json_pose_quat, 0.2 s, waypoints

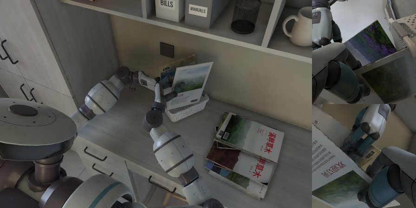R 810 -89 284, 85 -51 14, 50 86 13, 0, tips 22 45 152, 30 62 154, 6 65 154. L 884 -4 203, 75 -65 -9, 62 75 -22, 0, tips 21 -47 153, 30 -64 154, 6 -67 154. Camera -11 -457 1141, 56 35 -75, 48 -88 -5
{"right": {"position": [0.810, -0.089, 0.284], "rotation": [0.739, 0.216, 0.619, -0.157], "gripper": 0.000, "thumb": [0.022, 0.045, 0.152], "index": [0.030, 0.062, 0.154], "middle": [0.006, 0.065, 0.154]}, "left": {"position": [0.884, -0.004, 0.203], "rotation": [0.602, 0.179, 0.717, -0.303], "gripper": 0.000, "thumb": [0.021, -0.047, 0.153], "index": [0.030, -0.064, 0.154], "middle": [0.006, -0.067, 0.154]}}

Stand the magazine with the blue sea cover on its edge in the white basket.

{"right": {"rotation": [0.740, 0.215, 0.618, -0.157], "thumb": [0.023, 0.066, 0.144], "index": [0.029, 0.046, 0.147], "middle": [0.007, 0.059, 0.151]}, "left": {"position": [0.883, -0.003, 0.204], "rotation": [0.602, 0.178, 0.716, -0.304], "thumb": [0.028, -0.071, 0.144], "index": [0.029, -0.048, 0.147], "middle": [0.006, -0.059, 0.150]}}
